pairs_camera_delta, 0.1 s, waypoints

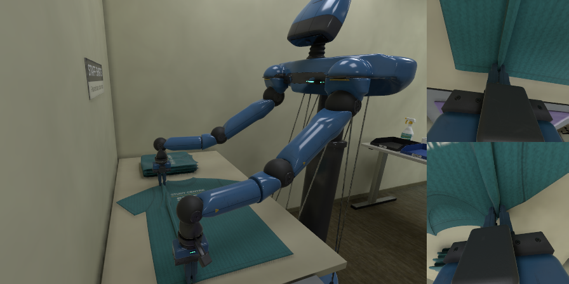R -285 228 1224, -3 96 27, -94 7 -33, 12. L -67 395 647, -3 96 27, 94 -7 33, 5. Base. Camera 571, 3 -96 -27

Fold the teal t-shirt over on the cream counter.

R: position x=+0 y=+3 z=+1 rotation rx=+0.2 ry=+0.3 rz=+0.2 grip=-12 | L: position x=+0 y=+3 z=+1 rotation rx=-0.3 ry=-0.5 rz=-0.2 grip=-5 | base forward=+0 left=+0 turn_left=+0.0
